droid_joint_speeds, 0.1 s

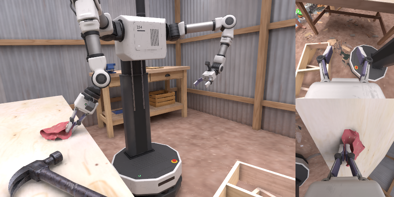R joints 106 29 97 78 43 76, 459 -557 798, -7 -61 -79, -6 -79 61, 2. L joints 105 51 119 58 -43 -11, 340 253 852, 15 -89 -43, -99 -17 0, 70. Torso joints 702. Camera 1146 -615 1035, -84 49 -22, 51 86 -6

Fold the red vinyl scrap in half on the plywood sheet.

[-0.15, -0.12, -0.07, -0.06, 0.24, 0.22, 0.98, 0.00, -0.01, 0.01, 0.02, 0.01, -0.02, 0.27, 0.001]
